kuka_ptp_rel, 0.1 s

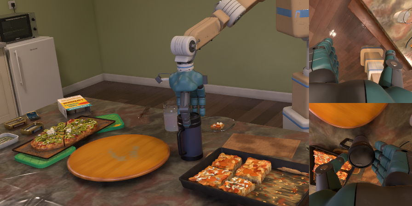R joints 44 57 15 -137 81 -23, 465 -744 172, 0 0 -100, -93 37 0, 81, tips 0 -53 179, 43 53 183, 14 53 183, -14 53 183, -43 53 183. L joints 54 15 63 18 -115 99, 652 242 287, 0 0 -100, 0 -100 0, 156, tips 0 97 180, 43 -93 183, 14 -93 183, -14 -93 183, -43 -93 183. Torso joints 620. Camera 1952 -1021 728, -95 10 -31, 13 99 -9

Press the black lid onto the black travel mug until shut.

R: PTP_REL {A1 -2.13, A2 0.55, A3 4.29, A4 1.14, A5 2.07, A6 1.66}
R: GRIP(65.7)
L: PTP_REL {A1 -0.03, A2 0.02, A3 0.07, A4 0.02, A5 -0.03, A6 0.00}
